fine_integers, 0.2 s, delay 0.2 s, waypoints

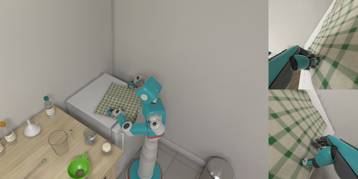R 87 -545 11, 2 -1 -100, 88 -47 2, 40, tips 10 5 83, 14 56 83, 2 56 83, -8 57 80, -18 58 72. L 326 -239 12, 24 -28 -93, -61 70 -37, 0, tips 11 -31 82, 15 -35 83, 4 -28 82, -9 -28 80, -17 -30 72. Camera 400 939 1322, -17 -73 -66, -98 18 5
8725,-54534,1133,26744,16155,215,4028,983,550,8255,1421,5560,8251,189,5576,8302,-786,5672,7983,-1836,5834,7222,32624,-23918,1166,-10364,27745,-5349,0,1111,-3136,8220,1547,-3507,8349,371,-2759,8224,-854,-2833,8049,-1732,-2976,7229

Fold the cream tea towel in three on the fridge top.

8818,-54538,925,26756,16159,237,3933,1052,669,8279,1416,5532,8244,192,5684,8334,-782,5677,7980,-1832,5831,7223,31383,-23123,2828,-11298,27946,-4454,1418,965,-1520,8192,1491,-4667,8250,295,-4634,8231,-859,-4453,8039,-1781,-4780,7241
